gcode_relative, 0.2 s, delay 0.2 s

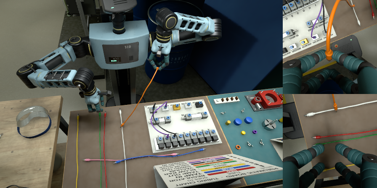R 399 -149 1055, 1 8 -100, 98 -17 0, 17, tips 18 -16 131, 19 17 131, -19 17 131, -19 -17 131. L 302 165 1210, 14 -7 -99, -40 -91 1, 5, tips 18 9 130, 19 -12 131, -19 -5 130, -19 5 130. Base. Camera 855 -20 1786, -56 11 -82, 16 99 3

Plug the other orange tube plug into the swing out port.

T1 G91 G1 X4.4 Y39.0 Z-4.4 A0.0 B0.0 C0.0 S17.1
T2 G91 G1 X-0.3 Y1.0 Z-0.2 A0.0 B0.0 C0.0 S0.0
